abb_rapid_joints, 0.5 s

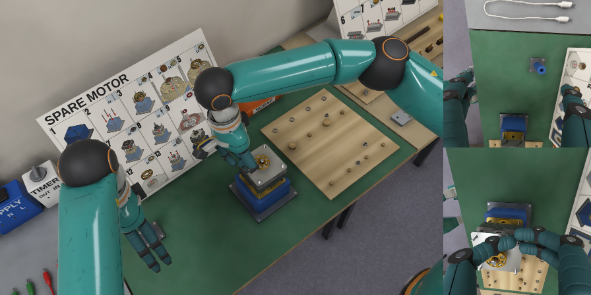R joints 133 36 -82 65 109 -100 67, 563 -18 126, -8 -5 -99, 99 -15 -8, 0, tips 0 -9 129, 12 5 128, -12 10 131. L joints 132 64 -82 73 -73 101 25, 596 225 172, -1 0 -100, 97 -25 -1, 126, tips 0 76 146, 12 -74 147, -12 -74 147. Torso joints 355. Base. Camera 277 262 778, 44 -36 -82, -75 -65 -11
T_ROB_R: MoveAbsJ [132.8,36.2,-81.8,65.3,108.6,-100.0,67.4], vmax, fine, tool0;
T_ROB_R: g_MoveTo 0.0;
T_ROB_R: Set_thumb [0.0,-9.4,129.2];
T_ROB_R: Set_index [11.5,4.7,128.4];
T_ROB_R: Set_middle [-11.5,9.9,130.8];
T_ROB_L: MoveAbsJ [131.8,63.9,-81.8,73.5,-73.3,101.1,25.2], vmax, fine, tool0;
T_ROB_L: g_MoveTo 126.1;
T_ROB_L: Set_thumb [0.0,75.7,145.8];
T_ROB_L: Set_index [11.5,-74.1,146.6];
T_ROB_L: Set_middle [-11.5,-73.9,146.6];
Set_torso [355.5];
Set_base [0.0,0.0,0.0];

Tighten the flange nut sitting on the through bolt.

T_ROB_R: MoveAbsJ [135.5,36.6,-88.0,64.4,112.7,-97.0,130.9], vmax, fine, tool0;
T_ROB_R: Set_thumb [0.0,-5.1,126.6];
T_ROB_R: Set_index [11.5,4.4,128.3];
T_ROB_R: Set_middle [-11.5,4.8,128.0];
T_ROB_L: MoveAbsJ [131.7,63.9,-81.8,73.5,-73.3,101.0,25.2], vmax, fine, tool0;
T_ROB_L: g_MoveTo 125.8;
T_ROB_L: Set_thumb [0.0,75.6,145.9];
T_ROB_L: Set_index [11.5,-74.0,146.7];
T_ROB_L: Set_middle [-11.5,-73.8,146.7];
Set_torso [356.3];
